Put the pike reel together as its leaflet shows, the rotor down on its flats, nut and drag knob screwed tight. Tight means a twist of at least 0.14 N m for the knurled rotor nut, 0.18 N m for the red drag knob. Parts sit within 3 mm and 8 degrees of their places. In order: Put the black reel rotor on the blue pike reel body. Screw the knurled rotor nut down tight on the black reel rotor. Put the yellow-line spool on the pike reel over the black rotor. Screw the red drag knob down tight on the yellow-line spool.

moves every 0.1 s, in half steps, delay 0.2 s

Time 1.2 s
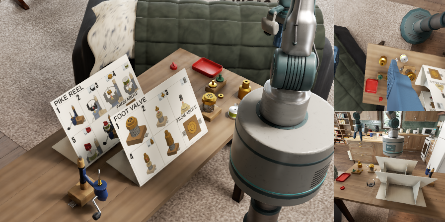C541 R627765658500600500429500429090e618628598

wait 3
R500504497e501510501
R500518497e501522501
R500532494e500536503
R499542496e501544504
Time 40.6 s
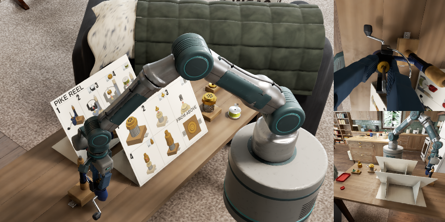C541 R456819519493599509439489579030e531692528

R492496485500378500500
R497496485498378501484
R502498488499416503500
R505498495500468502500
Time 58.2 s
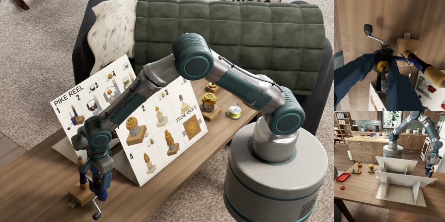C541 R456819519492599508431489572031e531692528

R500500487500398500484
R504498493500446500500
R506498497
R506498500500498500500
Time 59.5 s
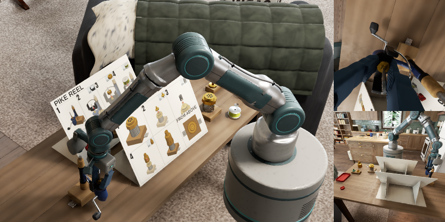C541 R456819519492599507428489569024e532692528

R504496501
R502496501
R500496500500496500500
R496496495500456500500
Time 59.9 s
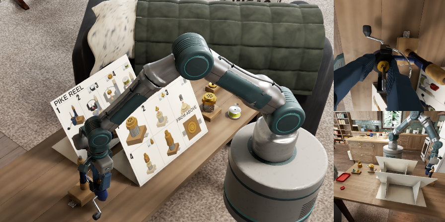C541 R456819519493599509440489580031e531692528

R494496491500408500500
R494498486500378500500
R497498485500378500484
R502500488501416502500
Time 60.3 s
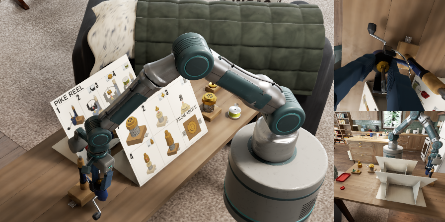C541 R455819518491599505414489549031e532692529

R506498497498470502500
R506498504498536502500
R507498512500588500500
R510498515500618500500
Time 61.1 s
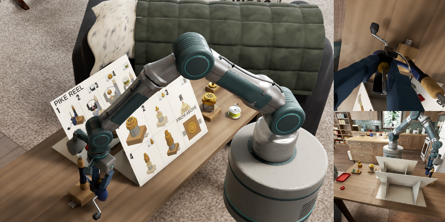C541 R455819518491599507427488568022e532692528

hold
R502498501
R502496501500496500500
R497496498500458500500
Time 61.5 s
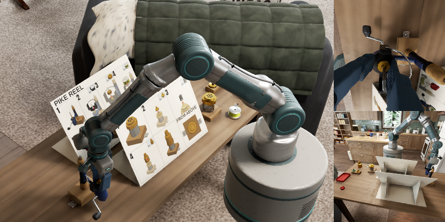C541 R456819519493599509441489580031e531692528

R493496492500412500500
R494496486500380500500
R496496485500376500484
R501498488500412500500
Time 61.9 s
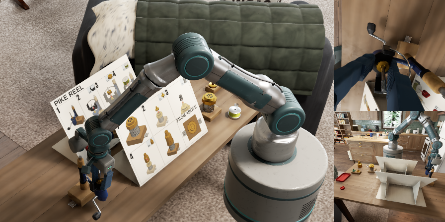C541 R455819519491599507421489560031e531692528

hold
R504498504498530502500
R506498510500584500500
R508498513500618500500
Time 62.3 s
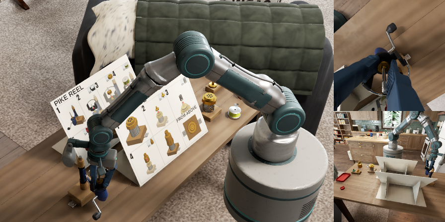C541 R455819516489599501401489504022e532692529

R510498514500624500514
R509498511501592502509
hold
R500498500500476500500
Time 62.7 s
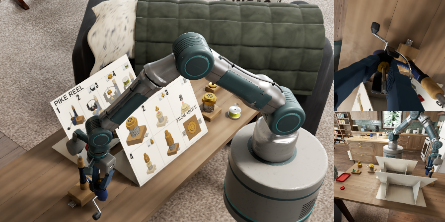C541 R456819518492599507426489567022e531692528

R495496494500418500500
R491496489500384500497
R494498487500374500483
R501498488500406500500
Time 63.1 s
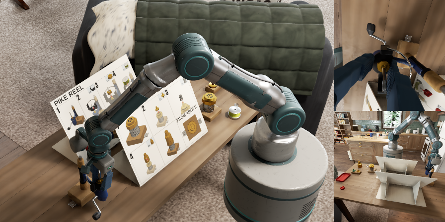C541 R455819518491599507423489563032e531692528

R503496495499452502484
R504496500498496502500
R504498504500522500500
R504498504500534500500
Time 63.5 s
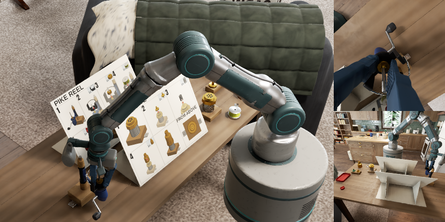C541 R455819517489599500401489504024e532691530

R505498506500536500500
R505498505500536500500
R505498505500536500500
R506498505500536500500
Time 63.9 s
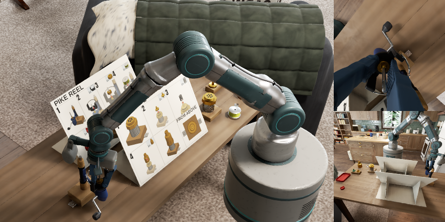C541 R455819517489599502403489522024e532691529

R506498504500538500500
R506498504500538500500
R506498503500536500500
R505498504500530500500
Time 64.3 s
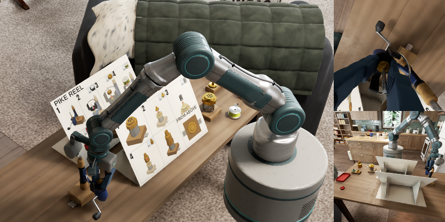C541 R455819518490599505414489549024e532692529

R505498504500522500500
R504498502500516500500
R504498502500514500500
R504498502500512500500
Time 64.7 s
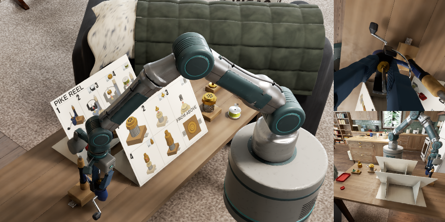C541 R455819519491599507424489563024e532692528

R504498502500512500500
R504498502500512500500
R504498501500514500500
R504498501500512500500
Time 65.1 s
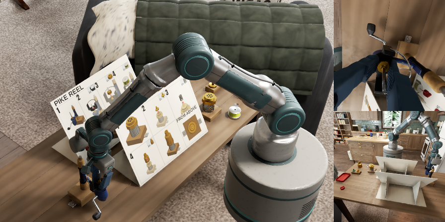C541 R456819519492599508429489570024e531692528

R506498503500512500500
R506498502500512500500
R506498502500514500500
R506498502500510500500
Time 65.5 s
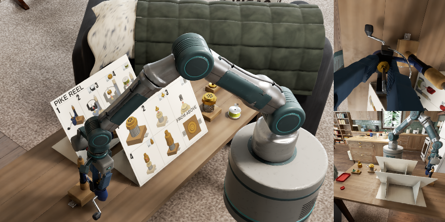C541 R456819519493599508435489575024e531692528

hold
hold
R503496500
hold
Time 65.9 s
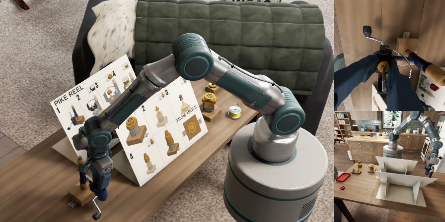C541 R456819519493599509440489580024e531692528

hold
hold
R503496500500500500514
R503496500500500500507
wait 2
R503498500500494500500
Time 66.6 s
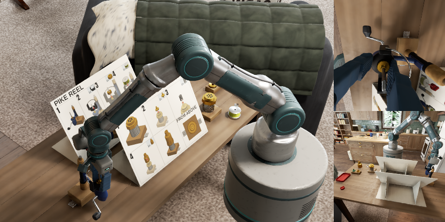C541 R456819519493599509440489580037e531693528

R500496497500460500500
R495496494500420500500
R491496489500396500500
R493498488500394500484
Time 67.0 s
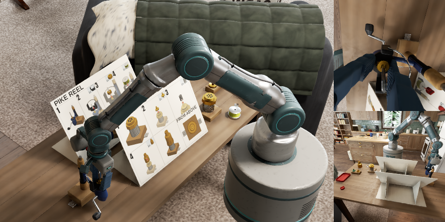C541 R456819519492599508427489568031e531692528

R500498491499428503500
R505498496499470502478
R508498501500506500500
R505498503500526500500
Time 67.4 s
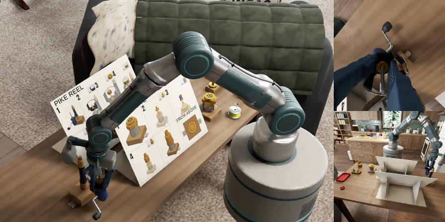C541 R455819517489599502402489515025e532692529

R505498505500536500500
R506498507500538500500
R506498505500530500500
R506498504500520500500
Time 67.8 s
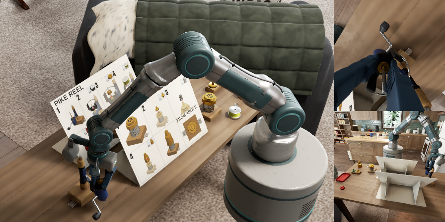C541 R455819517489599503406489532023e532692529

R505498502500514500500
R505498502500514500500
R505498502500514500500
R506498503500514500500
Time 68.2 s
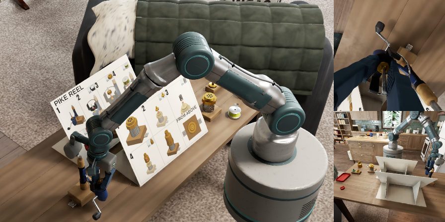C541 R455819518490599505411489545023e532692529

R506498503500520500500
R507498505500530500500
R508498505500536500500
R508498504501538502500
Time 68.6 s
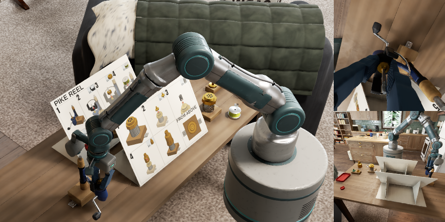C541 R455819518491599506418489556023e532692529

R508498504501538502500
R508498503500536500500
R509498503500524500500
hold
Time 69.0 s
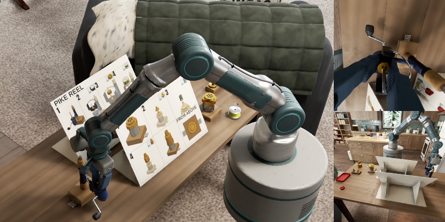C541 R456819519492599508435488575023e531692528

hold
hold
R503496500
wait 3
R503496500500500500514
R503496500500500500509
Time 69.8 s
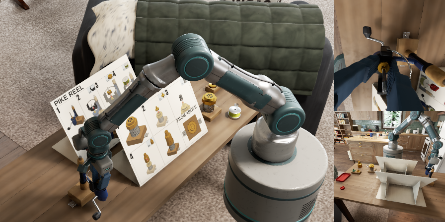C541 R456819519493599509441489580022e531693528

hold
hold
R503498500500486500500
R497498498500440500500
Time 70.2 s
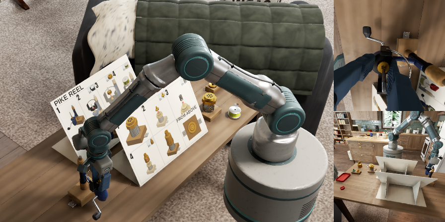C541 R456819519493599509441489580031e531693528

R492498494500398500500
R493498490500376500500
R497498488500388500484
R502498493500430500500
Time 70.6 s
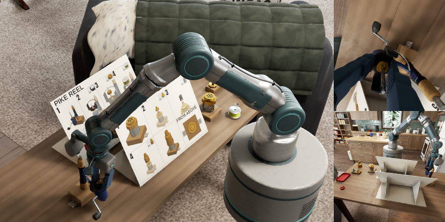C541 R455819518490599505411489544031e531692529

R506498497500478500478
R504498502500514502500
R500498502500530502500
R500498504500538500500
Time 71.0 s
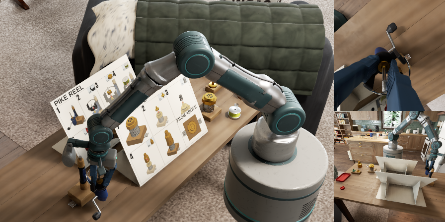C541 R455819517489599501401489505022e532692529

R501498504500538500500
R501498504500538502500
R501498504501536502500
R501498504501528502500
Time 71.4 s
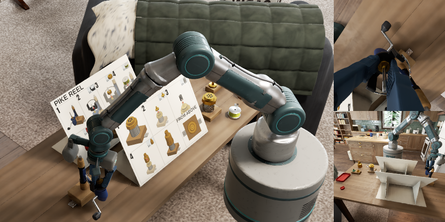C541 R455819517490599503405489528022e532692529

R501498502501520502500
R501498502500516500500
R501498502500514500500
R501498502501514502500
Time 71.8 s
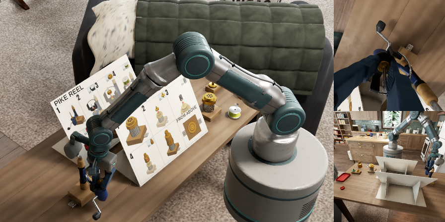C541 R455819518490599505411489545022e531692529

R501498502501514502500
R501498502501516502500
R501498502501516502500
R501498502501514502500
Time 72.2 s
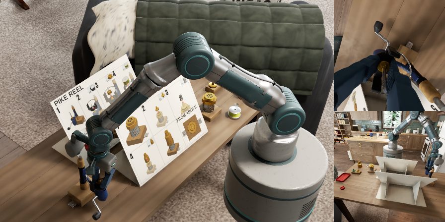C541 R455819518491599505415489551022e531692529

R501498502501514502500
R501498502501514502500
R501498502501518502500
R502498503501526502500
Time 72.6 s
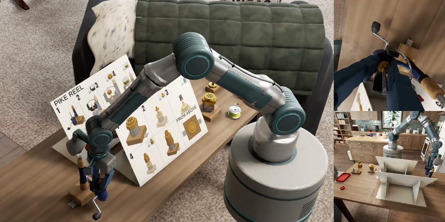C541 R456819518491599506419489558022e531692529

R502498503500534500500
R503498503500538500500
R503498503501534501500
R503498503501522501500
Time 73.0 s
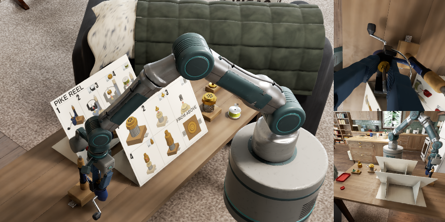C541 R456819519493599508431489571022e531692528

hold
hold
R502498501500502500514
R502498501500502500509
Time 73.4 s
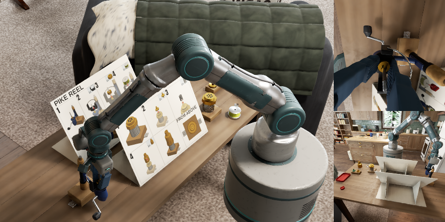C541 R456819519493599509440489579022e531693528

hold
hold
hold
hold
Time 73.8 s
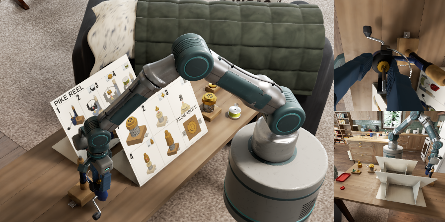C541 R456819519494599509440489580031e531693528

R503498500502500501500
R498496499502470501500
R494496495500426500500
R492496491500396500500
R495498488500390500484
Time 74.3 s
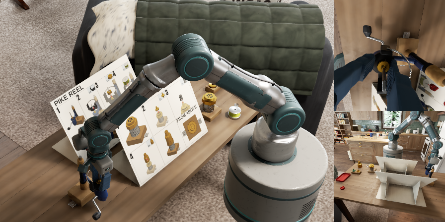C541 R456819519493599509436489576031e531693528

R500498491498420501500
R505498496498462501478
R506498501498502500500
R504498501500524500500
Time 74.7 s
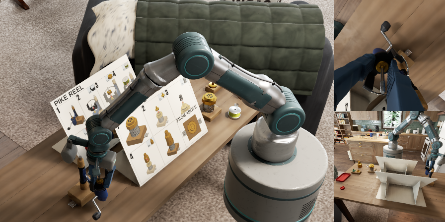C541 R454819517489599502402489518031e531692529

R503498504500536500500
R503498503500538500500
R503498503500532500500
R503498501500522500500
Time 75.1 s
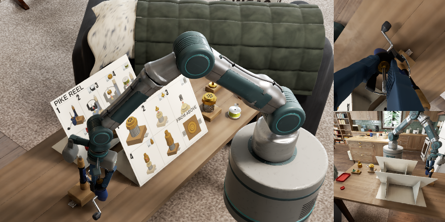C541 R455819517489599503404489527022e532692529

R503498501500516500500
R501498502500514500500
R501498502500514500500
R501498502500516500500
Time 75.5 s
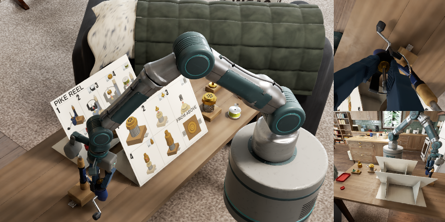C541 R455819518490599505411489544022e532692529

R502498504500522500500
R502498503500530500500
R502498503500530500500
R502498503500522500500
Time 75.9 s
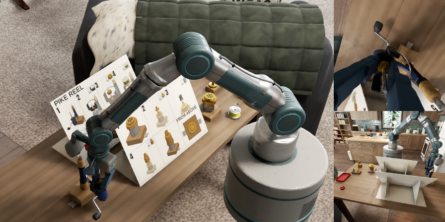C541 R455819518491599505415489552022e531692529

R502498503501516502500
R503498503500514500500
R503498503500514500500
R503498503500514500500
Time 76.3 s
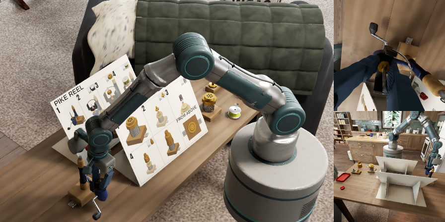C541 R456819518491599507425489565022e531692528

R503498503500522500500
R506498503500530500500
R504498504500526500500
R503498503500514500500
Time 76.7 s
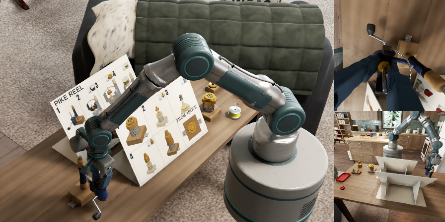C541 R456819519492599508432489572022e531692528

R503498502
hold
hold
R503496500
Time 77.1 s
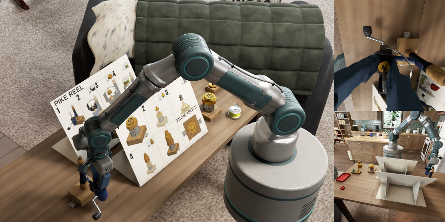C541 R456819519493599509441489580022e531693528

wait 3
R503496500500500500515
R503496500500500500509
hold
hold
R503498500500494500500
R498498499500466500500
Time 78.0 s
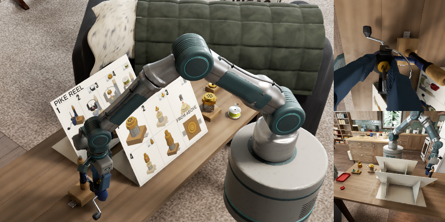C541 R456819519493599509441489580031e531693528

R492498497500436500500
R493496493500420500500
R496496493500416500500
R499496491499416503500
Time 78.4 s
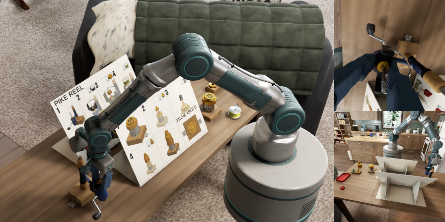C541 R455819519492599507425489565031e531693528

R500498491499420503484
R504498493500448500500
R508498497500480500478
R506498500500510500500
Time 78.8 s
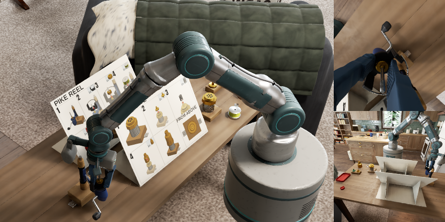C541 R454819517489599501402488513031e532692529

R502498502500528500500
R502496504500536500500
R503496506500538500500
R503496506500538500500
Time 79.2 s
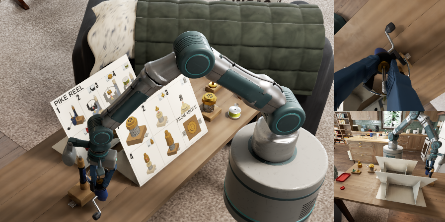C541 R455819517489599502401489512022e532692529

R503496505500536500500
R504496505500528500500
R503496503500520500500
R502496504500514500500
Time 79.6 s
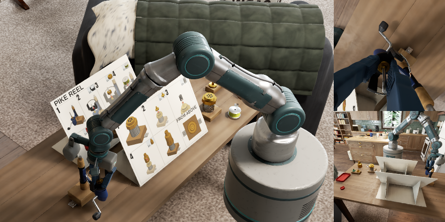C541 R455819517490599504407489536022e532692529

R502496504500514500500
R502496504501514502500
R502496504501514502500
R502496503500522500500
